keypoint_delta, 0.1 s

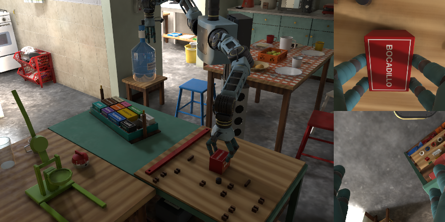R -118 474 1993, 0 100 0, 18 0 -98, 112, tips 19 -66 131, 19 66 131, -19 66 131, -19 -66 131. L 203 709 1016, 0 100 0, -82 0 58, 50, tips 19 33 130, 19 -33 131, -19 -33 131, -19 33 131. Base. Camera 779, -1 45 89, 100 2 0

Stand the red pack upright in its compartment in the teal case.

R500500500 L496479503513500494486500509t500484496i500526493m500526493r500475493 B500500500
